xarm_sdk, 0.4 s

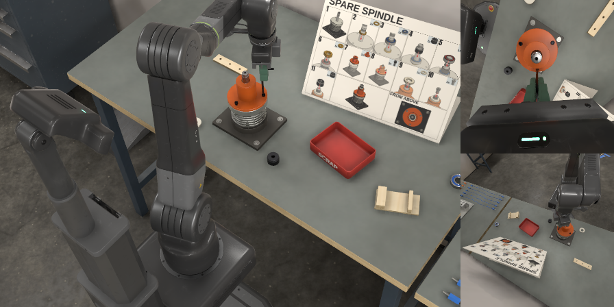R 489 84 200, -1 1 -100, 84 55 0, 4. Base. Camera -405 -671 1349, 43 45 -78, 64 -77 -9
arm.set_servo_cartesian([489.5, 83.6, 200.4, -179.7, -0.5, 123.3])
arm.set_gripper_position(34)
base.move(0.0, 0.0, 0.0)

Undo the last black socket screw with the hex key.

arm.set_servo_cartesian([485.4, 83.4, 200.1, -179.9, -0.3, 69.7])
arm.set_gripper_position(1)
